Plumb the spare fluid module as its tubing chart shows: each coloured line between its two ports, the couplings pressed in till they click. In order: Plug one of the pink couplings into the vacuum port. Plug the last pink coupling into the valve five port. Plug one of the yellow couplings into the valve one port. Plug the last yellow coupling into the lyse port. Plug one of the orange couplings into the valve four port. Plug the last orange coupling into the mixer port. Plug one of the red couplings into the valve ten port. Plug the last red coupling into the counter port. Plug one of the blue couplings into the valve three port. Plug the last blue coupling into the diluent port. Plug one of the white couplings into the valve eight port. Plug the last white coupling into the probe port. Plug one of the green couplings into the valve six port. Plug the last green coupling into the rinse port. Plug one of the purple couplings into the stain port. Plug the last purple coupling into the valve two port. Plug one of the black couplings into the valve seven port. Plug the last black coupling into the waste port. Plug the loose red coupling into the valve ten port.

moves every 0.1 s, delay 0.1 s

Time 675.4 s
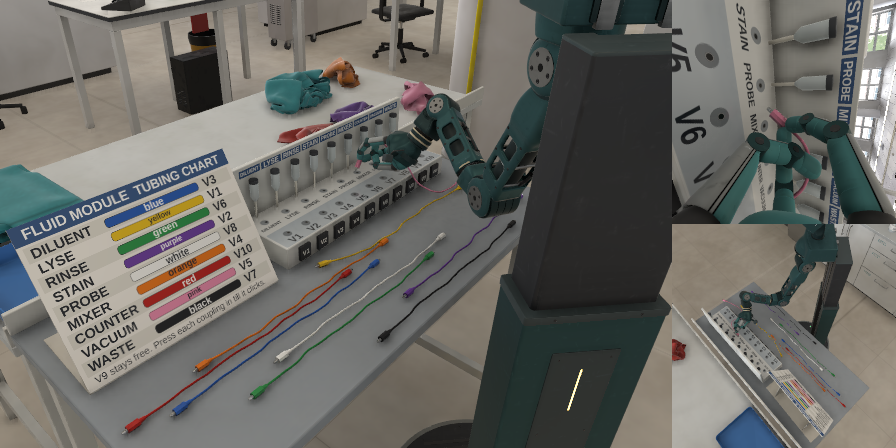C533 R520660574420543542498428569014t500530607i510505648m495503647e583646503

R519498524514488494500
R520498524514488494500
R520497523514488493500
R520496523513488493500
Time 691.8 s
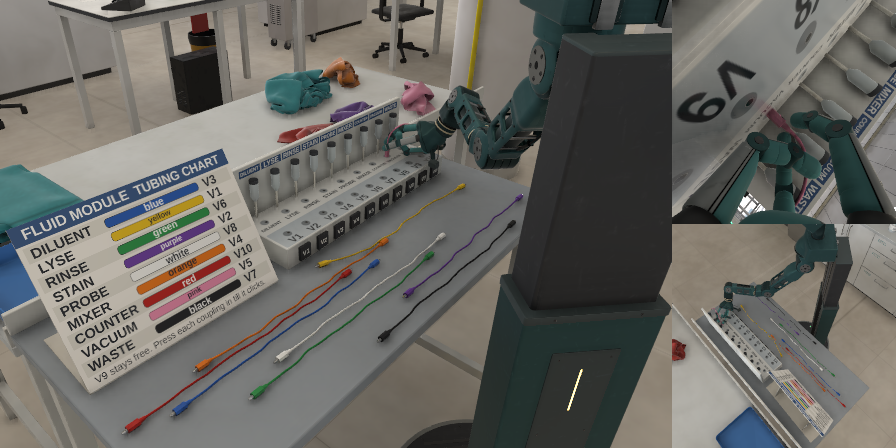C533 R539667605410538522461408501026t500529607i515509653m485509652e589632527

hold
hold
hold
R511494497
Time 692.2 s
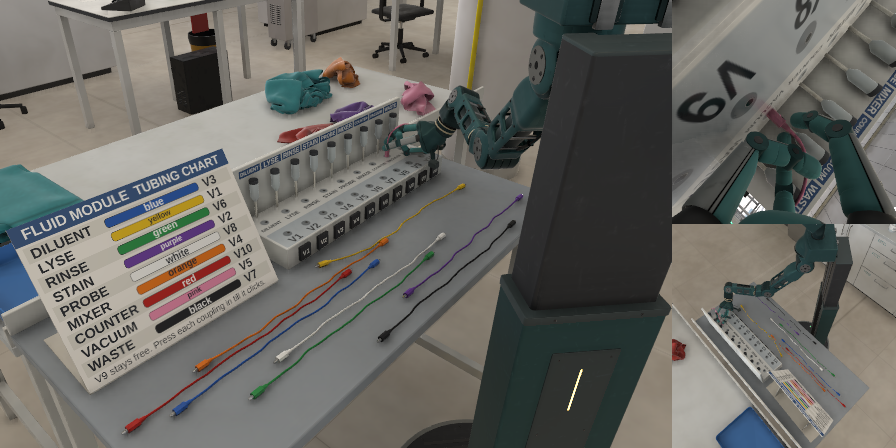C533 R539667605410538522461408501026t500530607i515509653m485509652e589632527

R523488494
R534479492
R538470491
R533459495500499499500
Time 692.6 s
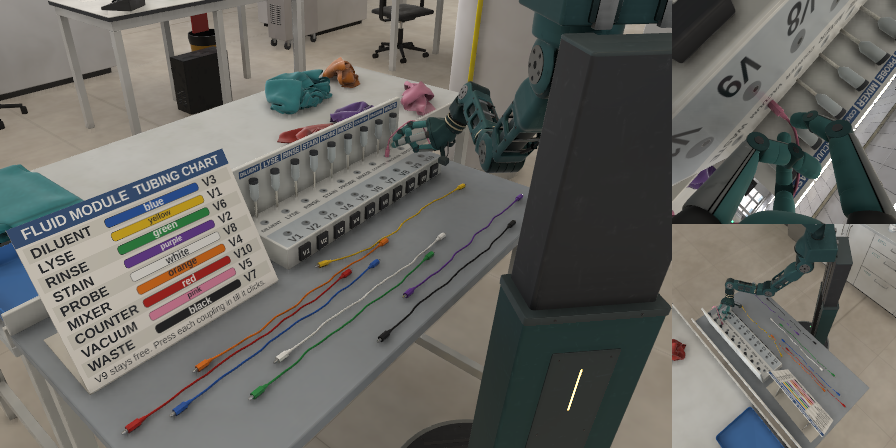C533 R547662603410538523461408502026t500530607i515509653m485509652e593633525

R524453501501498497500
R515457513503496492500
R512466522505495487500
R510475525506494484500
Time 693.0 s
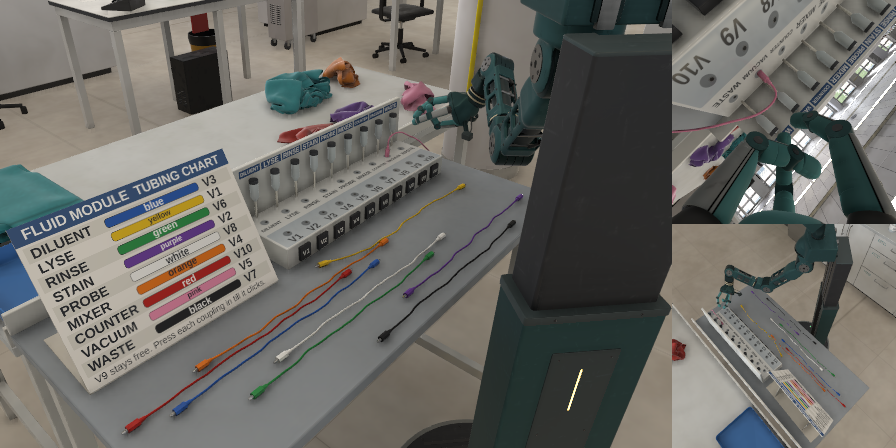C533 R559645604412543522456410499026t500530607i515509653m485509652e598629530

R510482523506494483500
R509487519505495482500
R508491514504495482500
R508494510504496481500
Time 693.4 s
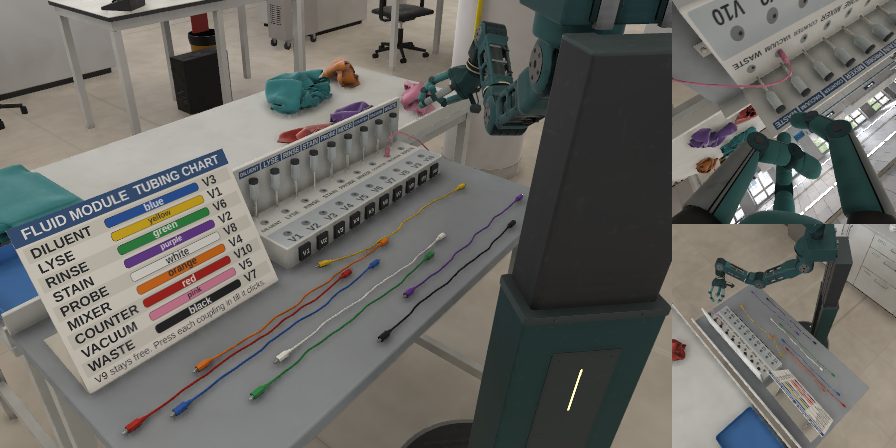C533 R564637614423561519436424487026t500530607i515509653m485509652e595616541

R507496507504496481500
R507498504503496481500
R506500502502496481500
R506501501502496481500
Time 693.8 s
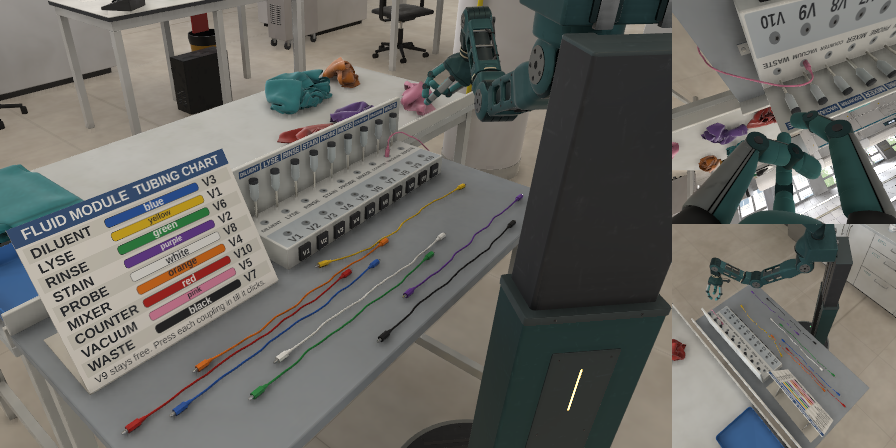C533 R567635617441579518419445479026t500530607i515509653m485509652e590610544

R506501500502496480500
R506502498502496480500
R505503497502496481500
R505503496502496481500
